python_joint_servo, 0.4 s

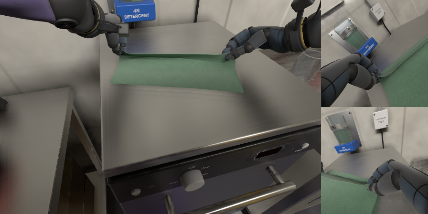R joints 83 58 -119 89 146 3 8, 550 -291 1151, 18 74 -65, 96 -28 -7, 0, tips 19 33 106, 26 44 107, 7 44 107. L joints 82 2 -113 54 38 -30 75, 645 -27 1155, 27 -11 -96, -89 34 -29, 0, tips 16 -36 105, 26 -41 107, 7 -41 107. Torso joints 614. Head -15 44. Camera 215 -23 1352, 69 -19 -70, -26 -97 0
right.servo_j([1.447, 1.010, -2.076, 1.548, 2.544, 0.047, 0.134])
right.gripper.move(0.000)
right.move_thumb(0.019, 0.033, 0.106)
right.move_index(0.026, 0.044, 0.107)
right.move_middle(0.007, 0.044, 0.107)
left.servo_j([1.428, 0.028, -1.975, 0.946, 0.668, -0.519, 1.311])
left.gripper.move(0.000)
left.move_thumb(0.016, -0.036, 0.105)
left.move_index(0.026, -0.041, 0.107)
left.move_middle(0.007, -0.041, 0.107)
torso.move(0.614)
head.move(-0.261, 0.767)

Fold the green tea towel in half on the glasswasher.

right.servo_j([1.422, 0.990, -2.028, 1.479, 2.537, -0.006, 0.137])
right.gripper.move(0.032)
right.move_thumb(0.017, 0.016, 0.106)
right.move_index(0.026, 0.064, 0.106)
right.move_middle(0.007, 0.063, 0.106)
left.servo_j([1.355, 0.018, -1.899, 0.883, 0.384, -0.484, 1.459])
left.gripper.move(0.032)
left.move_thumb(0.017, -0.015, 0.106)
left.move_index(0.026, -0.066, 0.106)
left.move_middle(0.007, -0.065, 0.106)
head.move(-0.263, 0.765)
